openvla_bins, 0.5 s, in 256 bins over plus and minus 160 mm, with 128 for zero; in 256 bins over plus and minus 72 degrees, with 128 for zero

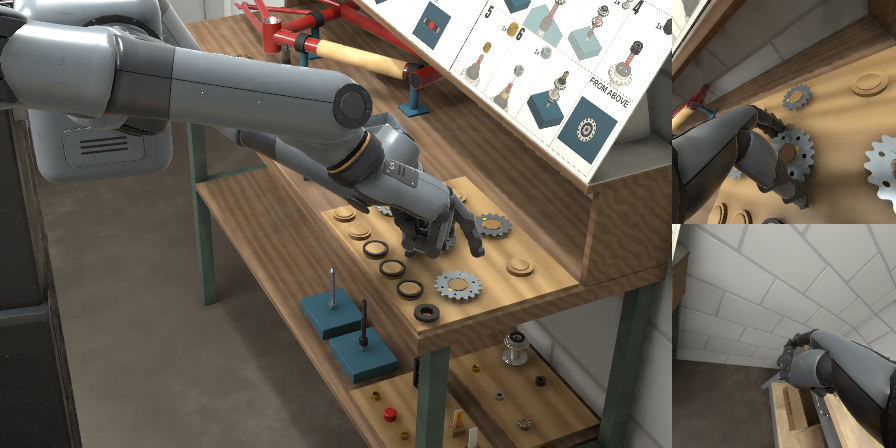R 95 35 1260, 9 83 55, 99 -1 -15, 0, tips 35 77 95, 30 110 121, 6 40 65, -13 38 60. L 155 18 1892, -2 85 53, -58 42 -69, 92, tips 17 8 124, 29 -101 125, 6 -101 124, -13 -40 67. Base. Camera 1094, 0 -83 -56

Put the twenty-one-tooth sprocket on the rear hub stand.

128 128 128 128 128 128 0 128 128 128 128 128 128 128 128 128 128 128 128 128 128 127 129 129 127 255 128 132 126 128 125 127 128 122 128 128 128 128 128 128 128
